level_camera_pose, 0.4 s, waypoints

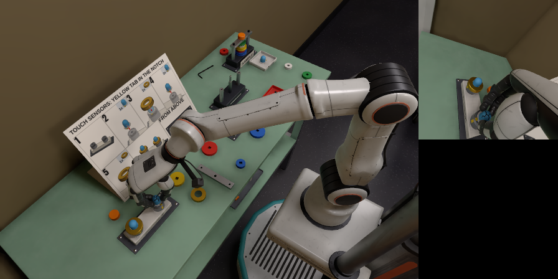R -179 817 381, 0 100 0, -96 0 -26, 16, tips 21 45 176, 34 82 178, 9 82 178, -14 59 84, -31 58 76. Camera 1749, -2 81 59, 100 2 0
R455704345500600500404500474016t500500500i500500500m500500500r500500500l500500500

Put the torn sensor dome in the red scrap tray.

R456695345500600500404500474001t500504499i499498500m500498499l501500500
